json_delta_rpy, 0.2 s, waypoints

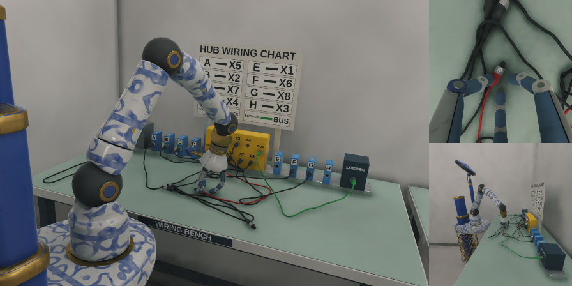R 494 -17 22, 2 26 -97, 99 -10 0, 28, tips 0 -22 146, 19 11 147, -19 11 147. Base. Camera -443 -629 545, 81 51 -31, 55 -84 6

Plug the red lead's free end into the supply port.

{"arm": {"position": {"x": -4.3, "y": -0.1, "z": -4.5}, "rotation": {"roll": 0.0, "pitch": -0.1, "yaw": -0.1}, "thumb": {"thumb_x": 0.0, "thumb_y": -0.3, "thumb_z": 0.4}, "index": {"index_x": 0.4, "index_y": 0.5, "index_z": 0.3}, "middle": {"middle_x": -0.5, "middle_y": -0.1, "middle_z": -0.4}}}
